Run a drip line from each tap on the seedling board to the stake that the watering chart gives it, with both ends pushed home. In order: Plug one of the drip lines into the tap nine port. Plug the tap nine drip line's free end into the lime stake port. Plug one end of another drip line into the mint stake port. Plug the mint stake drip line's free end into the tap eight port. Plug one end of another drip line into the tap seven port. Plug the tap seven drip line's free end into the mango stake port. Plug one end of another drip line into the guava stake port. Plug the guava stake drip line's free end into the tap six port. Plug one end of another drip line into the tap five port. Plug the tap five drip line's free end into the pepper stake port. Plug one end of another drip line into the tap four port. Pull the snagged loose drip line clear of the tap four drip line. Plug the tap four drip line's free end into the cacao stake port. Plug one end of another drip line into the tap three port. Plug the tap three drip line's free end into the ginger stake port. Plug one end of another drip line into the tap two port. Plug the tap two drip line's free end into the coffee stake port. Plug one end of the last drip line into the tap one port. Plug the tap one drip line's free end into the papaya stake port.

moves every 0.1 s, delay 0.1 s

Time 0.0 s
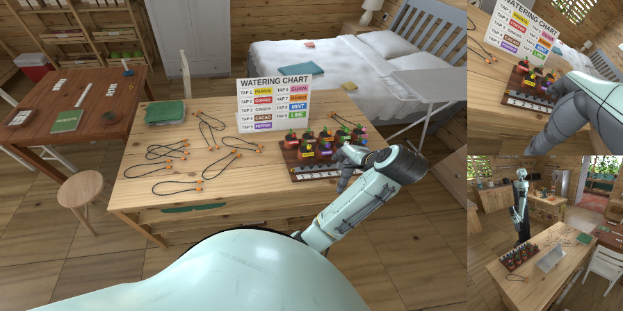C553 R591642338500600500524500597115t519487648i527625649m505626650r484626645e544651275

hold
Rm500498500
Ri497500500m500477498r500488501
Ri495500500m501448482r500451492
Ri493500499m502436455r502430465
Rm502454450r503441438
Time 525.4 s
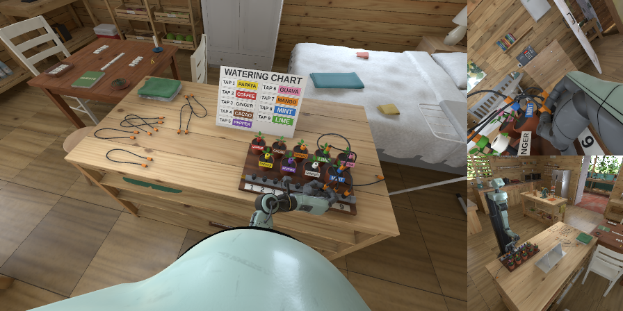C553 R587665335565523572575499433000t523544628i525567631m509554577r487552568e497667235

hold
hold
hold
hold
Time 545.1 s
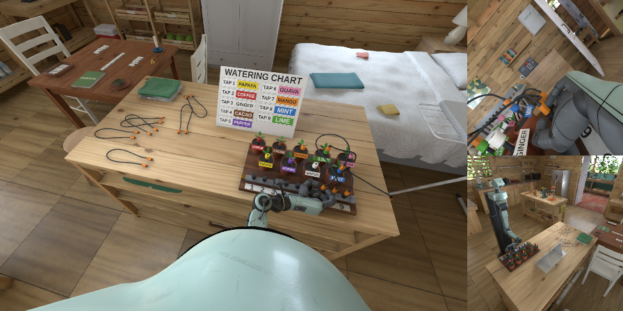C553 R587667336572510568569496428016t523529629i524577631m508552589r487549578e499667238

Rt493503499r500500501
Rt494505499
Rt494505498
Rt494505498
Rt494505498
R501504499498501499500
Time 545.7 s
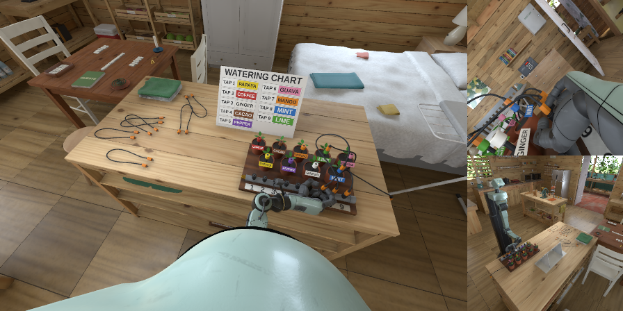C553 R587667336572510569569496428013t522532628i524577631m508552589r487549580e499667238

R501503499497501501500t495505499
R501501498496501502500
R501499497495501502500t495505499
R501497497495500504500t496505498
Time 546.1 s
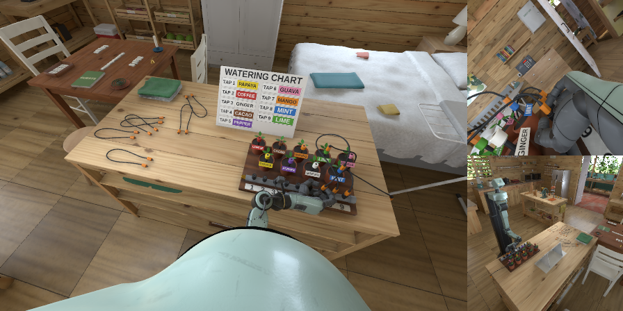C553 R587667336572516567569496427012t520533629i524577631m508552589r487549580e499667238

R501496497494500506500
R501495497494500506500t499505498
R501495498494500506500t500503499
R500496500494500506500t501501500
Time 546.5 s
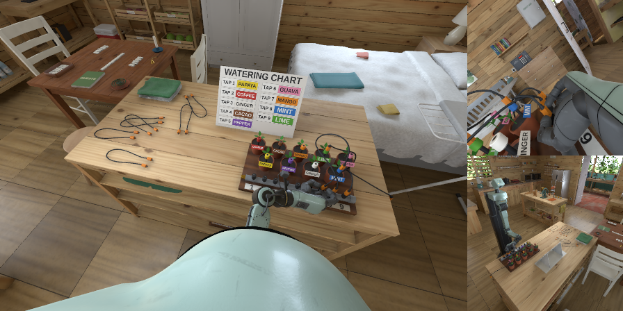C553 R587665335571528565568496427007t518538627i524577631m508552589r487549580e499667240

R500496500494500506500t503498501
R500496500494500507500t503497502
R500496500494500507500
R500496500494500507500
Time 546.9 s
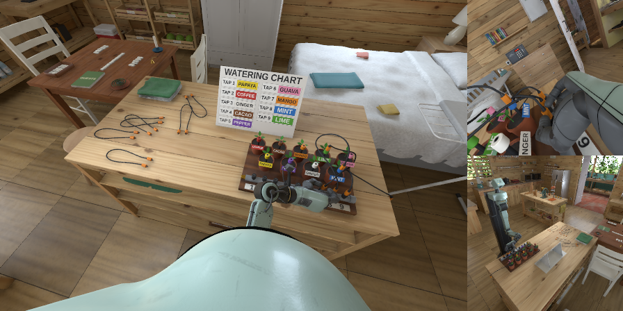C553 R586664335567541562569497427009t521537628i524577631m508552589r487549580e500667242

R500496500494501507500t501500500
R500496500494501507500
R500497500495500507500
R501497500496500506500
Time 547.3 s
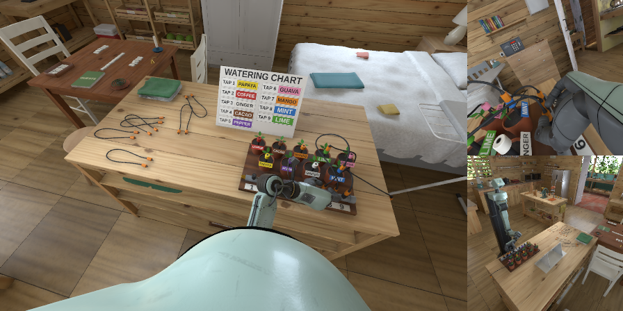C553 R586663334562554557568498427009t522536629i524577631m508552589r487549580e502667247

R500498500496501505500
R500498500497501503500
R500499500498500502500
hold
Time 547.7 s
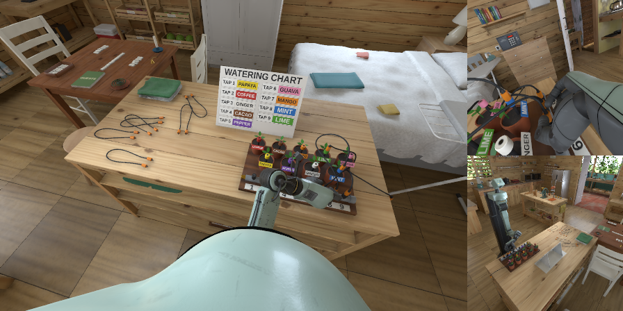C553 R586662334559560554568499427009t522536629i524577631m508552589r487549580e503667251

hold
hold
R500499500i500499500
R499497500t500504500i500495500
R499497499i500495500
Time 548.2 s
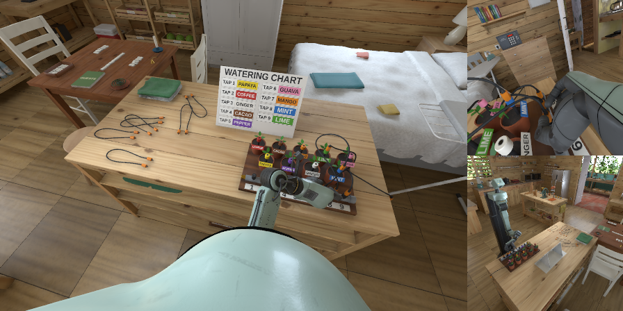C553 R586662334559561553568499427009t522536629i524576631m508552589r487549580e503667252

R500497499i501495500
Rt500502500i501495500
R500499500i501495500
Rt500502500i500495500
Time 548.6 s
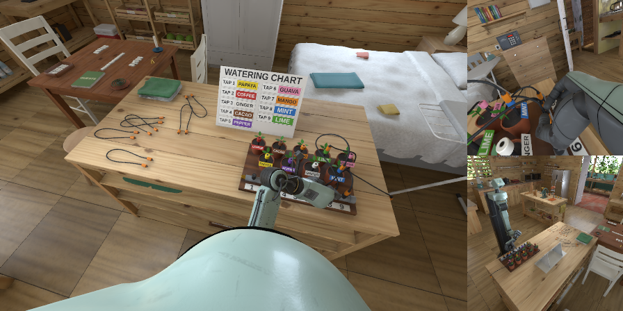C553 R586661334559561553568499427001t522541629i525569631m508552589r487549580e503667252

Rt500504500i500495500
Rt500504500i501495499
Rt500504500i500499499
Rt500503499i501496498
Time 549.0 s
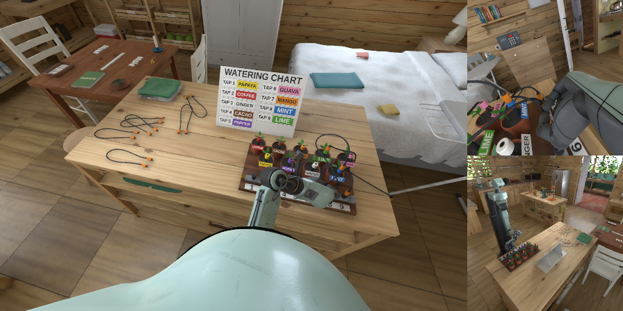C553 R586661334559561553568499427000t522543629i525566632m508552589r487549580e503667252

Rt500506497i501493496m500500497r500500497
Rt501508496i502490495m500500496r500500496
hold
Rm500500496r500500497
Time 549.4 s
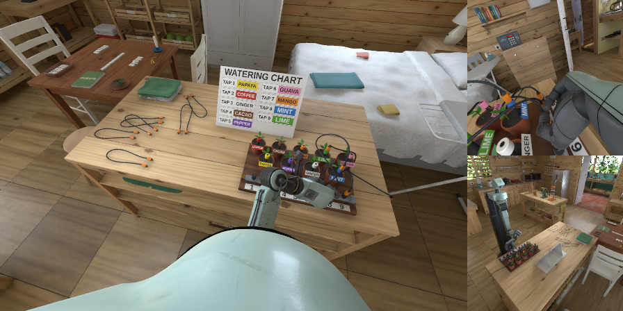C553 R586661334559561553568499427000t523543630i525566632m508552586r487549576e503667252

Rm500500496r500500497
Rm500500496r500500497
Rm500500496r500501497
R500501500m500500496r500501497
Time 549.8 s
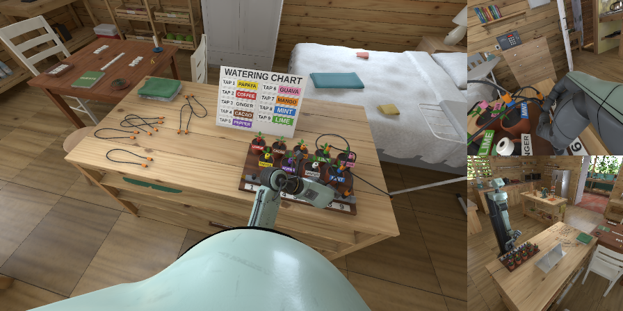C553 R586661334559561553568499427000t523543630i525565632m508552581r487549573e503667252

hold
R500503500m500501497r500501497
hold
R499504500
